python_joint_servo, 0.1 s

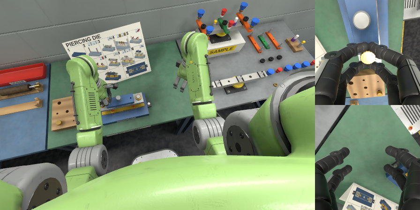R joints 5 -27 72 68 121 147 -20, 446 -233 190, 0 0 -100, -72 70 -1, 60, tips 18 -38 146, 18 38 147, -18 38 147, -18 -38 147. L joints -5 -21 60 74 120 148 115, 449 163 171, 0 0 -100, -99 17 0, 0, tips 19 7 145, 18 -5 145, -18 -6 146, -18 5 146. Torso joints 836. Base. Head -13 67. Camera 89 -14 839, 38 -9 -92, -23 -97 0
right.servo_j([0.094, -0.467, 1.250, 1.180, 2.109, 2.557, -0.353])
right.gripper.move(0.060)
right.move_thumb(0.018, -0.038, 0.146)
right.move_index(0.018, 0.038, 0.147)
right.move_middle(-0.018, 0.038, 0.147)
right.move_ring(-0.018, -0.038, 0.147)
left.servo_j([-0.093, -0.365, 1.043, 1.293, 2.088, 2.589, 2.007])
left.gripper.move(0.000)
left.move_thumb(0.019, 0.007, 0.145)
left.move_index(0.018, -0.005, 0.145)
left.move_middle(-0.018, -0.006, 0.146)
left.move_ring(-0.018, 0.005, 0.146)
torso.move(0.836)
base.move(0.000, 0.000, 0.000)
head.move(-0.234, 1.171)

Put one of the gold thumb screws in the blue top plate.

right.gripper.move(0.061)
right.move_middle(-0.018, 0.039, 0.147)
right.move_ring(-0.018, -0.039, 0.147)
left.servo_j([-0.093, -0.355, 1.010, 1.306, 2.108, 2.564, 2.028])
left.move_thumb(0.018, 0.001, 0.142)
left.move_index(0.018, 0.007, 0.139)
left.move_middle(-0.018, 0.009, 0.138)
left.move_ring(-0.018, -0.011, 0.138)
head.move(-0.234, 1.170)
